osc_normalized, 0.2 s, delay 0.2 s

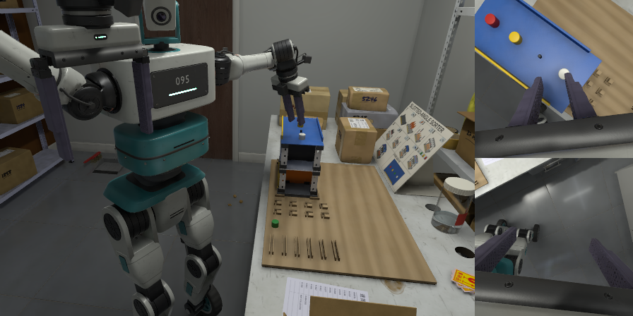R 371 -348 488, 0 0 -100, 0 -100 0, 128. L 286 401 304, 8 34 -94, 97 -22 0, 38. Base. Camera 833 -583 684, -58 69 -44, 77 64 1

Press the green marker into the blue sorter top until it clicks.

[0.000, 0.000, 0.000, 0.000, 0.000, 0.000, -1.00, 0.121, -0.328, -0.046, -0.117, 0.050, -0.179, 0.40, 0.000, 0.000, 0.000]
